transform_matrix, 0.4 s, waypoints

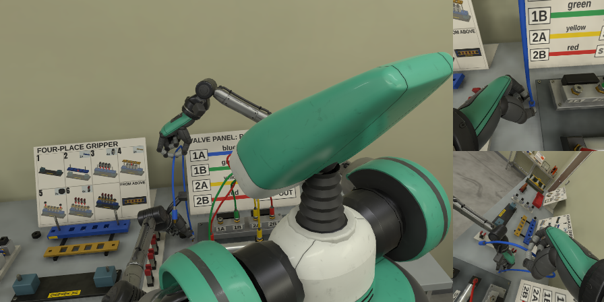R 576 -4 1195, -3 2 -100, 52 85 0, 0, tips 19 44 107, 19 59 108, 6 45 63, -10 43 56, -22 42 51. L 595 -21 892, -22 -48 -85, -96 24 11, 3, tips 15 -32 124, 16 -57 126, 7 -44 73, -10 -40 65, -21 -39 59. Base. Camera -285 346 1673, 76 -46 -45, -54 -84 -6
right matrix: -0.854 0.520 -0.031 0.576 0.520 0.854 0.019 -0.004 0.037 0.000 -0.999 1.195; gripper: 0.000; thumb: 0.019 0.044 0.107; index: 0.019 0.059 0.108; middle: 0.006 0.045 0.063; ring: -0.010 0.043 0.056; little: -0.022 0.042 0.051
left matrix: -0.155 -0.964 -0.217 0.595 -0.841 0.244 -0.482 -0.021 0.518 0.108 -0.849 0.892; gripper: 0.003; thumb: 0.015 -0.032 0.124; index: 0.016 -0.057 0.126; middle: 0.007 -0.044 0.073; ring: -0.010 -0.040 0.065; little: -0.021 -0.039 0.059
base: 0.000 0.000 0.000

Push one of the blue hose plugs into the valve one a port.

right matrix: -0.854 0.520 -0.031 0.576 0.520 0.854 0.019 -0.004 0.037 0.000 -0.999 1.196; thumb: 0.019 0.051 0.102; index: 0.020 0.052 0.105; middle: 0.007 0.045 0.063; little: -0.021 0.042 0.051
left matrix: -0.155 -0.964 -0.217 0.595 -0.841 0.244 -0.483 -0.021 0.518 0.108 -0.849 0.892; gripper: 0.000; thumb: 0.017 -0.050 0.119; index: 0.019 -0.041 0.119; middle: 0.007 -0.044 0.069; ring: -0.010 -0.040 0.061; little: -0.020 -0.040 0.056
